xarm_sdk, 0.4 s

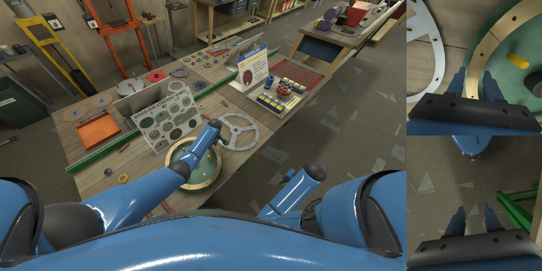R 269 -441 101, 0 0 -100, 77 64 0, 40. L 547 -70 49, 0 0 -100, -64 77 0, 40. Base. Camera 101 -2 847, 55 -1 -83, -2 -100 0
right.set_servo_cartesian([269.5, -441.4, 101.3, -179.9, 0.2, 129.6])
right.set_gripper_position(364)
left.set_servo_cartesian([547.2, -70.1, 48.7, 179.9, 0.0, -140.4])
left.set_gripper_position(363)
base.move(0.0, 0.0, 0.0)

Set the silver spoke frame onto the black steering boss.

right.set_servo_cartesian([269.4, -441.2, 101.6, -179.9, 0.2, 129.6])
left.set_servo_cartesian([546.8, -70.1, 66.9, 179.9, -0.2, -140.6])
left.set_gripper_position(364)
